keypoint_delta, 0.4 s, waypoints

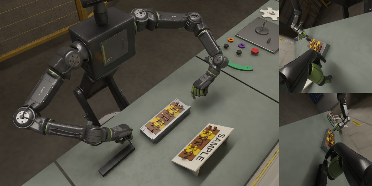R -86 1023 597, 33 94 -5, 71 -21 67, 0, tips 18 38 106, 19 57 107, 7 45 62, -10 43 56, -22 42 51. L 310 1016 864, 8 97 -25, 95 0 32, 32, tips 15 -14 124, 15 -79 125, 7 -43 74, -10 -40 66, -21 -40 59. Base. Camera 1066, -2 75 66, 100 3 0

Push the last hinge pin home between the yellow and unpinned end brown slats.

R570493617461504472462512472t501506497i501495497m500500500r500500500l500500500 L501500500503501502495500499t500500500i500499500m500500500r500500500l500500500 B500500500
